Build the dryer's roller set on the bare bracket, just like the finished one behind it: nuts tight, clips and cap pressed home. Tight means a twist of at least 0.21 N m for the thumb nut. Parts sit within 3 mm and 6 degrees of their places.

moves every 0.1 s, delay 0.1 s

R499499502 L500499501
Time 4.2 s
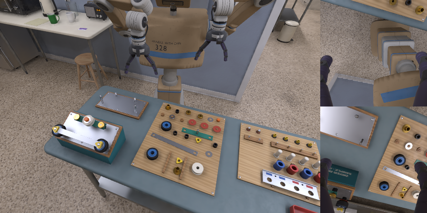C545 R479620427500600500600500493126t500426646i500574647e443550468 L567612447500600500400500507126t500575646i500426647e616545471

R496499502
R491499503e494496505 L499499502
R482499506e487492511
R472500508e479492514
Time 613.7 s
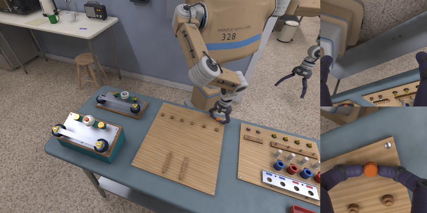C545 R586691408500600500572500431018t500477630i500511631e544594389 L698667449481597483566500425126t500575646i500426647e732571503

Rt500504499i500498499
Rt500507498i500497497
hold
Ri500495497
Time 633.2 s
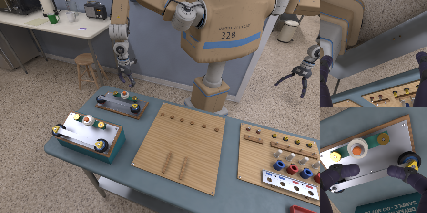C545 R459655444499600500572501431038t500472630i500527631e463538474 L698667449481597483566500425126t500575646i500426647e732570502

R531494474
R533495473
R534496473
R533497474
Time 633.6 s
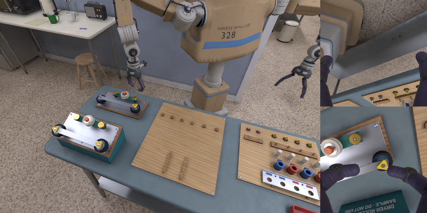C545 R475653430499600500572501431038t500472630i500527631e461540463 L698667449481597483566500425126t500575646i500426647e732570502

R533497475
R532498477
R533499477
R534500477
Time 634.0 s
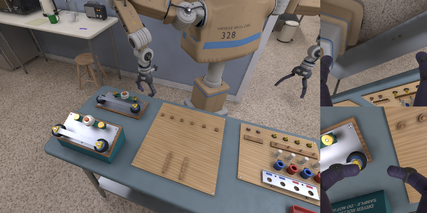C545 R488652421499600500572501431038t500472630i500527631e459546448 L698667449481597483566500425126t500575646i500426647e732570502

R534500478
R534501478
R534501478
R532501479
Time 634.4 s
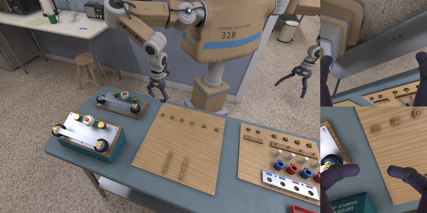C545 R503653410500600500572501431038t500472630i500527631e460560430 L698667449481597483566500425126t500575646i500426647e732570502

R529501483
R523501488
R516500492e512510480
R508499497 Le500500499
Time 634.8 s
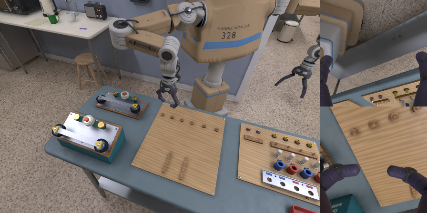C545 R513654404500600501572501431038t500472630i500527631e466571418 L698667449481597483566500425126t500575646i500426647e732569502

hold
hold
hold
hold
